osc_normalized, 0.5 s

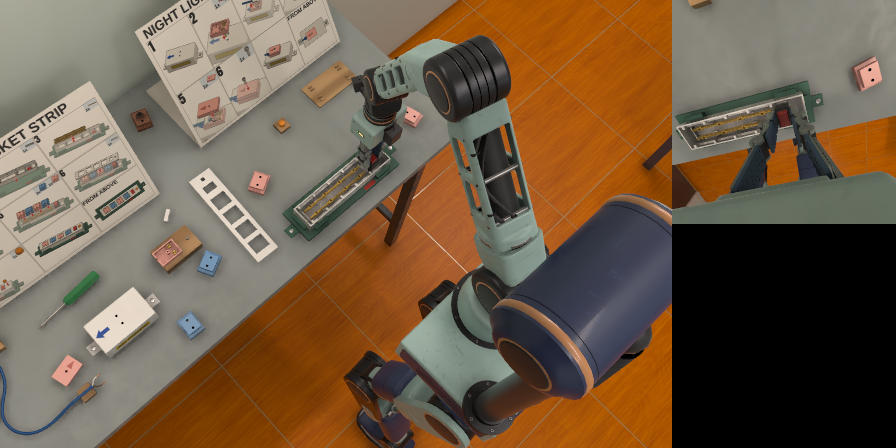R 433 -117 60, 0 0 -100, 0 -100 0, 23. Base. Camera 26 489 1467, 23 -29 -93, -69 -72 6

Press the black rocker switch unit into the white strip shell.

[0.008, 0.000, -0.053, 0.000, 0.000, 0.000, 0.80, 0.000, 0.000, 0.000]
